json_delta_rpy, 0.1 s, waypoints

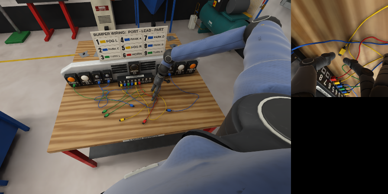R 711 -489 914, 23 7 -97, -63 77 -9, 75, tips 0 -23 176, 15 126 155, -15 22 178. Base. Head -30 53. Camera 121 -48 1752, 52 -30 -80, -51 -86 0

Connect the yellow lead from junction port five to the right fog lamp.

{"arm": {"position": {"x": 1.0, "y": 1.7, "z": -4.0}, "thumb": {"thumb_x": 0.0, "thumb_y": -0.1, "thumb_z": 0.0}, "index": {"index_x": 0.0, "index_y": -1.0, "index_z": 1.0}, "middle": {"middle_x": 0.0, "middle_y": -0.1, "middle_z": 0.0}}, "head": {"pan": 0.5, "tilt": -0.1}}
